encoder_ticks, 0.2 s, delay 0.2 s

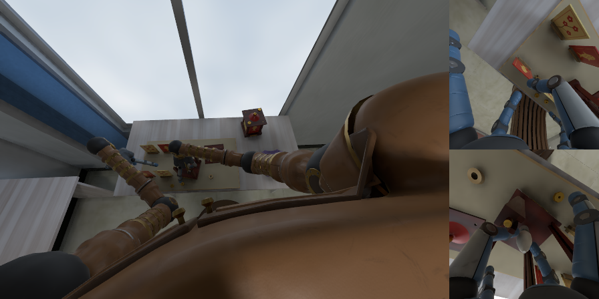R joints 8 24 -67 75 22 -84 3, 528 97 838, 0 0 -100, 61 79 0, 35, tips 0 -27 178, 121 0 174, 1 28 179, -127 0 172. L joints -33 16 61 99 -14 -106 131, 576 397 970, 0 0 -100, 95 -31 0, 24, tips 0 22 179, 145 0 158, 0 -21 179, -145 0 158. Torso joints 623. Camera 94 -20 1846, 41 -15 -90, -35 -94 0
2140,2319,1282,2898,2295,1087,2083,35,0,-27,178,121,0,174,1,28,179,-127,0,172,1673,2227,2740,3177,1885,838,3539,24,0,22,179,145,0,158,0,-21,179,-145,0,158,623

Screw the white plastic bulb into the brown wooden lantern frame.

2163,2346,1221,2899,2330,1098,1829,40,0,-30,179,141,0,161,0,30,179,-142,0,161,1672,2227,2740,3178,1886,838,3539,23,0,22,179,146,0,158,0,-21,179,-146,0,158,623
